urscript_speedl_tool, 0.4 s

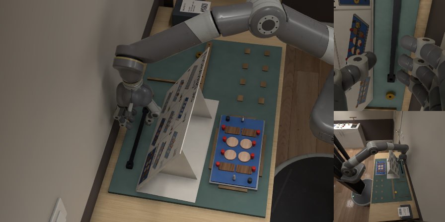R -150 1364 1053, 1 100 0, -98 1 21, 32, tips 0 -32 176, 30 24 178, 0 24 178, -30 23 178. Base. Camera 1487, -3 78 62, 100 4 0

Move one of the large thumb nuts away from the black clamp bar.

speedl(in_tool([-0.006, 0.015, 0.113, 0.00, 0.00, 0.00]), a=5)
rq_move(230)
set_thumb([0.000, 0.018, -0.003])
set_index([0.000, -0.004, 0.000])
set_middle([0.000, -0.002, 0.000])
set_ring([0.000, -0.003, 0.000])
set_base([0.000, 0.000, 0.000])
